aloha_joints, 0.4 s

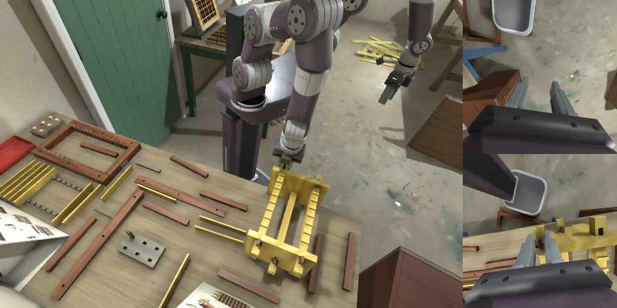R joints 9 15 40 124 50 12 4, 265 -185 180, -10 18 -98, 89 46 0, 22. L joints 27 19 9 126 0 26 -28, 333 329 274, 0 0 -100, 0 100 0, 44. Torso joints 829. Base. Camera 549 -688 845, -50 43 -75, 64 77 2
[0.477, 0.328, 0.162, 2.201, 0.006, 0.450, -0.486, 0.47, 0.161, 0.257, 0.698, 2.172, 0.864, 0.218, 0.064, 0.23, 0.829, 0.000, 0.000, 0.000]

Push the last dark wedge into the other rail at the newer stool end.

[0.475, 0.328, 0.162, 2.202, 0.005, 0.451, -0.484, 0.47, 0.279, 0.182, 0.574, 2.318, 0.691, 0.249, 0.038, 0.26, 0.829, 0.000, 0.000, 0.000]
